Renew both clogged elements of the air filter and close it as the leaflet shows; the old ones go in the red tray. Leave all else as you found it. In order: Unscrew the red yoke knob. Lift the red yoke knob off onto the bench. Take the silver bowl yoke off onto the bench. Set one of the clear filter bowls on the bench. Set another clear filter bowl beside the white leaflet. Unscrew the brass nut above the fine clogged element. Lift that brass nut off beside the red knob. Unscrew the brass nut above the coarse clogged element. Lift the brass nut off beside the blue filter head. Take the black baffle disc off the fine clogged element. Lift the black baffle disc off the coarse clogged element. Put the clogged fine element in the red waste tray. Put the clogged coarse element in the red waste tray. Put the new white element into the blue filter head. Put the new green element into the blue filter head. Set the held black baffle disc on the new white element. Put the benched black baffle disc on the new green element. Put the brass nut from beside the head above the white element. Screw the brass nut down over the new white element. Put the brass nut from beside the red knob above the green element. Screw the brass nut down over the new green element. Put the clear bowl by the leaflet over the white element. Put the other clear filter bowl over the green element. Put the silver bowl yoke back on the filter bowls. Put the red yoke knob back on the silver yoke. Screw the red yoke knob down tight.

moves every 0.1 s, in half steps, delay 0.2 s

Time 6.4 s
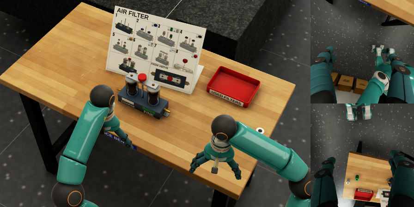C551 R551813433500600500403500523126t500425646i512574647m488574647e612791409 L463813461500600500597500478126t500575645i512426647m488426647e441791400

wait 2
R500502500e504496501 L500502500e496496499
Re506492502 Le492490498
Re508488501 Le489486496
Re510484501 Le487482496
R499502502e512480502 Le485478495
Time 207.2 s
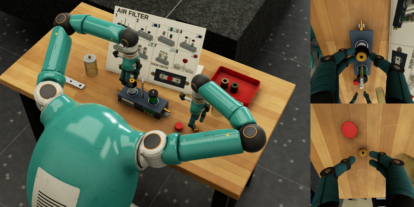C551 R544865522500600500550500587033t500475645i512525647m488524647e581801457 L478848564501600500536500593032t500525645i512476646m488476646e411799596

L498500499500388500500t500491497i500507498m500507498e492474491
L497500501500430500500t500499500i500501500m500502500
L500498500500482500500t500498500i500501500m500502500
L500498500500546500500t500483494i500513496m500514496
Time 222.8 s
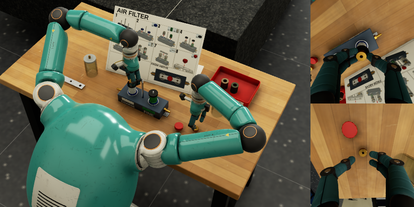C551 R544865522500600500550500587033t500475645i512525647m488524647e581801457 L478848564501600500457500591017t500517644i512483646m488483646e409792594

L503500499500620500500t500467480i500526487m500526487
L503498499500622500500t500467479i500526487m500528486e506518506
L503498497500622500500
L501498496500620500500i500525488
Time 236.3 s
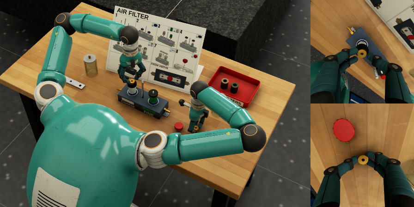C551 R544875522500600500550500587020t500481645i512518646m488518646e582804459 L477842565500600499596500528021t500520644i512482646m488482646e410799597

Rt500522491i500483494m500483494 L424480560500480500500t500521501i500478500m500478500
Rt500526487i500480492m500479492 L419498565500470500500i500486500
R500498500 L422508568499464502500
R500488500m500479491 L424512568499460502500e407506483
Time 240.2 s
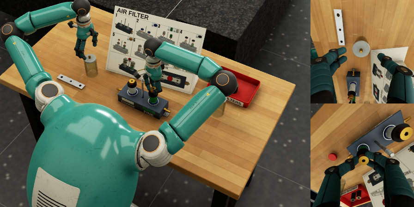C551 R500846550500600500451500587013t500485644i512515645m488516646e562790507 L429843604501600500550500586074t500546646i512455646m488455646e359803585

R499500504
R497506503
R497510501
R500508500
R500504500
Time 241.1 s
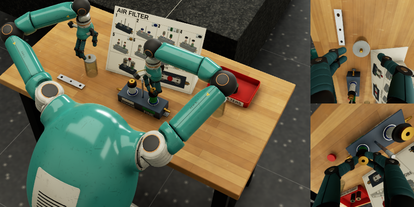C551 R500847550500600500451500587013t500484644i512513645m488516646e562791507 L429842604501600500550500587074t500546646i512455646m488455646e359803585

R497500503500594500500t500529484e489476494
R499500504500616500500i500482492
R499498504500622500500
R499498504500622500500e488470490
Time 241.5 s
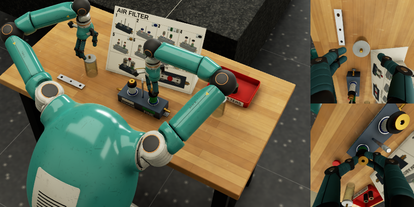C551 R500847550500600500495500600013t500484644i512513645m488516646e560787506 L429843604501600500550500586074t500546646i512455646m488455646e359803585

R501498504500620500500
R501498504500620500500e487470489
R501498504500622500500t500523488i500486494m500480491
R501500504500622500500t500508497i500495498m500493498e485470489
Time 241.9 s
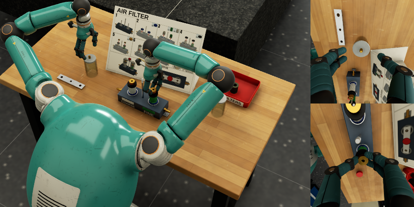C551 R500847551500600500575500566013t500484644i512513645m488516646e557781504 L429842604501600500550500587074t500546646i512455646m488455646e359803585

R501500503500612500500t500499500i500501500m500501500
R501498503500570500500t500498500i500502500m500502500
R500500500500518500500t500497500i500503500m500503500
R501500498500456500500t500496500i500504500m500503500
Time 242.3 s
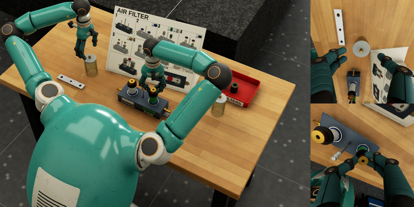C551 R500847551500600500599500490016t500483645i512514645m488518646e555776503 L429842604501600500550500586074t500546646i512455646m488455646e359803585

R499500497500406500500t500493500i500509501m500506500e513520506
R499500497500384500500i500509501m500505500
R501502498500380500500i500506501m500503500e514526509
R501502498500378500500
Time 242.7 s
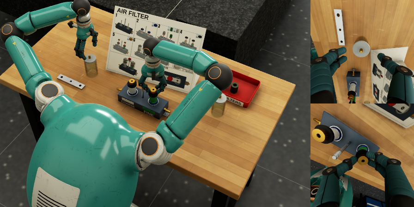C551 R500847551500600500595500530027t500477645i512520646m488522646e557780504 L429843604501600500550500586074t500546646i512455646m488455646e359803585

R501500498500378500500
R503500497500380500500t500500501e512526508
R503500497500380500500t500503501i500496500m500496500
R503500499500380500500t500511500i500489500m500489500
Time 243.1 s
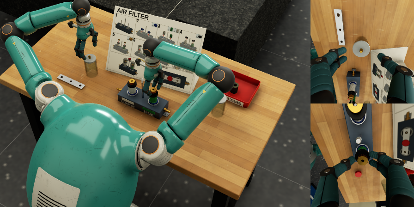C551 R500847551500600500536500593033t500475645i512524647m488524646e560786506 L429842604501600500550500586074t500546646i512455646m488455646e359803585

R502502501498388499500t500505499i500496499m500496499e508524509
R501502503500430500500t500517494i500486496m500487496
R498500499500482500500t500499500i500496500m500496500
R498500499500546500500t500514495i500489497m500490497
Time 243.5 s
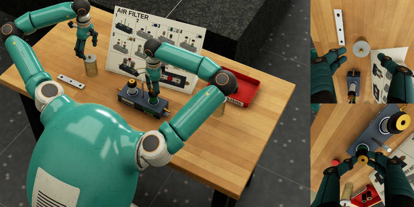C551 R501847551500600500456500590019t500481645i512518646m488517646e561791507 L429843604501600500550500586074t500546646i512455646m488455646e359803585

R498500499500594500500t500527486i500479491m500480492
R498500499500616500500t500533481i500476488m500475488e490472491
R497500501500620500500t500527486i500481491m500480491
R497500501500622500500t500529484i500479490m500477489e486470491
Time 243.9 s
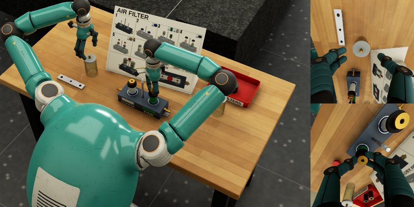C551 R500848550500600500496500600014t500484644i512514646m488515646e560787506 L429842604501600500550500586074t500546646i512455646m488455646e359803585

R499500502500622500500t500531482i500477489m500475488
R499498502500620500500t500532481i500476488m500473487e487470489
R499498502500620500500t500525487i500481492m500480491
R499498502500622500500t500509497i500493498m500493498
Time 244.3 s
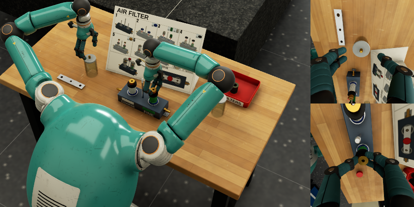C551 R500848551500600500575500566013t500484644i512514645m488515646e558781504 L429843604501600500550500586074t500546646i512455646m488455646e359803585

R499498502500612500500t500499500i500501500m500501500e485472489
R500498500500570500500t500498500i500502500m500502500
R498500499500518500500t500497500i500503500m500503500
R500500500500454500500t500496500i500503500m500503500
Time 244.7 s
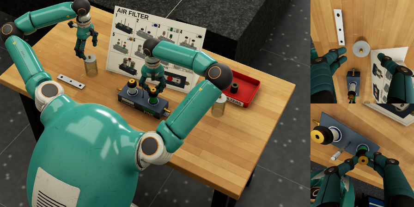C551 R500848551500600500599500489017t500483645i512516646m488517646e555776502 L429843604501600500550500586074t500546646i512455646m488455646e359803585

R501500498500406500500t500494501i500507500m500506500e515522507
R501500498500384500500
R501500498500380500500t500496500e514526509
R501502498500380500500t500498500
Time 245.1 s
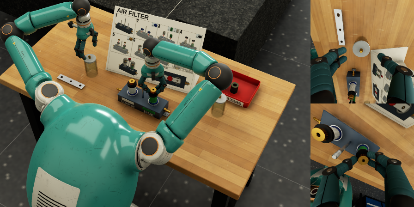C551 R500847551500600500595500530027t500478645i512521646m488522646e557780504 L429842604501600500550500586074t500546646i512455646m488455646e359803585

R501500498500380500500
R503500499500378500500e512528508
R502500501500378500500t500503500i500496500m500496500
R500500500500380500500t500510500i500489500m500489500e508524509
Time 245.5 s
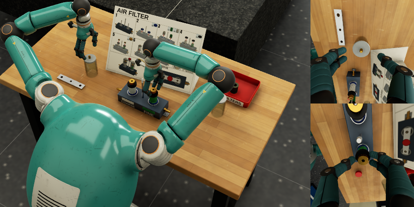C551 R500847550500600500536500593032t500475645i512524646m488524646e560786506 L429843604501600500550500586074t500546646i512455646m488455646e359803585

R502502501498388499500t500509497i500493498m500493498
R502502501498430499500t500502500i500498500m500498500
R500500500500482500500t500502500i500499500m500498500
R498498499500546500500t500517494i500487496m500487496
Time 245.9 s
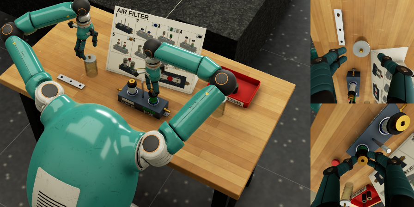C551 R500848550500600500456500590018t500482644i512517646m488517646e561791508 L429842604501600500550500586074t500546646i512455646m488455646e359803585

R498500499500596500500t500531484i500476490m500476490e492474491
R498500499500616500500t500536477i500472486m500471485
R497500501500620500500t500534478m500472486
R497500501500620500500m500471486e488472490
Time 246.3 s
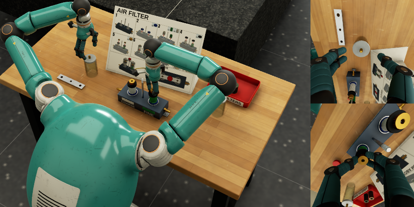C551 R500848550500600500496500600014t500484644i512515645m488516646e560787506 L429842604501600500550500587074t500546646i512455646m488455646e359802584

R499500502500622500500t500533480i500475488
R499500502500622500500
R499500502500620500500t500525486i500481491m500478490e484470491
R500498500500620500500t500509497i500493498m500492498
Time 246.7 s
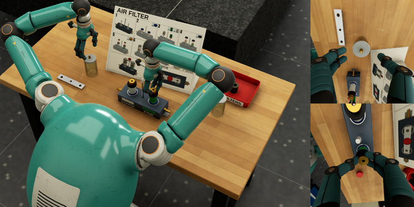C551 R500848551500600500576500566013t500485644i512513645m488516646e558782505 L429843604501600500550500586074t500546646i512455646m488455646e359803585

R500498500500612500500t500499500i500501500m500501500
R500498500500570500500t500498500i500502500m500502500
R499500497500518500500t500497499i500502499m500503499
R499500497500454500500t500497499i500503499m500503499e504506501
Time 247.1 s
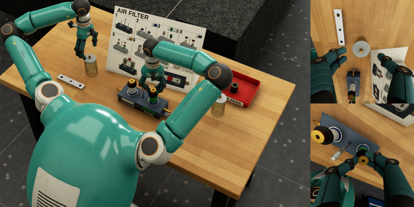C551 R500848551500600500599500489017t500483645i512515646m488518646e555777503 L429843604501600500550500586074t500546646i512455646m488455646e359803585

R501500498500406500500t500493500i500506500m500506500
R501500498500384500500t500494502i500507501m500505501
R503502499500380500500e516528509
R503500499500380500500t500498501i500503501
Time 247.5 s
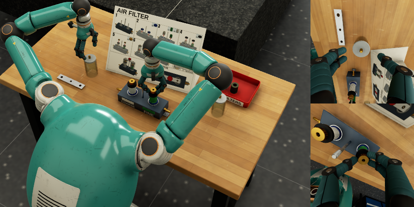C551 R500848551501600500595500530026t500478644i512521645m488522646e557780504 L429843604501600500550500586074t500546646i512455646m488455646e359803585

R501500498500380500500
R501500498498380499500e512526508
R502500501500380500500t500504500i500496500m500496500
R502500501500378500500t500511500i500488500m500489500e508524509
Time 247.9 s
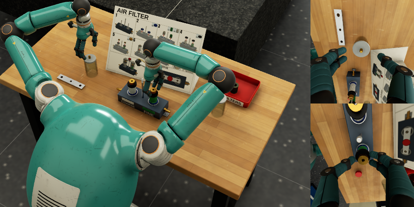C551 R500848550500600500536500593033t500475645i512525647m488524647e560786506 L429843604501600500550500586074t500546646i512455646m488455646e359803585

R502502501500386500500t500509497i500493498m500493498
R502500501500428500500t500502500i500498500m500498500
Rt500503499i500498499m500498499
R499500502500496500500t500518494i500486496m500486496
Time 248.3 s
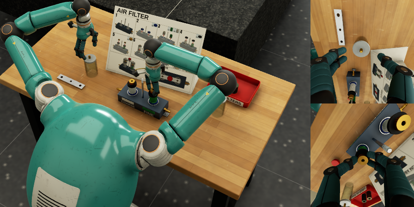C551 R500848550500600500456500590018t500482645i512517646m488517646e562791507 L429842604501600500550500586074t500546646i512455646m488455646e359803585

Rt500531483i500475489m500475489
Rt500535479i500473487m500473487
R499500502500508500500t500535478i500474487m500473486
R499500502500550500500t500533479i500476488m500473487
